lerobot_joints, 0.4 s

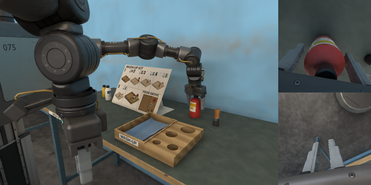R joints 117 30 -111 129 -70 14 143, 419 -199 178, 0 0 -100, -70 71 0, 18. L joints 95 33 -126 39 -66 20 -30, 664 533 69, 11 12 -99, 75 -66 0, 80. Torso joints 757. Base. Camera 588 -426 401, -25 93 -27, 97 25 -2
{"right_j1.pos": 117.4, "right_j2.pos": 29.8, "right_j3.pos": -110.8, "right_j4.pos": 129.1, "right_j5.pos": -70.2, "right_j6.pos": 14.4, "right_j7.pos": 142.7, "right_grip.pos": 16, "left_j1.pos": 95.1, "left_j2.pos": 33.1, "left_j3.pos": -125.7, "left_j4.pos": 39.0, "left_j5.pos": -66.0, "left_j6.pos": 19.8, "left_j7.pos": -29.7, "left_grip.pos": 73, "t1.pos": 757.4, "forward.pos": 0.0, "left.pos": 0.0, "turn_left.pos": 0.0}

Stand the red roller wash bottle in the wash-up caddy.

{"right_j1.pos": 117.4, "right_j2.pos": 29.9, "right_j3.pos": -110.8, "right_j4.pos": 129.1, "right_j5.pos": -70.2, "right_j6.pos": 14.5, "right_j7.pos": 142.7, "right_grip.pos": 16, "left_j1.pos": 95.0, "left_j2.pos": 33.1, "left_j3.pos": -125.7, "left_j4.pos": 38.8, "left_j5.pos": -65.8, "left_j6.pos": 19.8, "left_j7.pos": -29.7, "left_grip.pos": 68, "t1.pos": 757.4, "forward.pos": 0.0, "left.pos": 0.0, "turn_left.pos": 0.0}
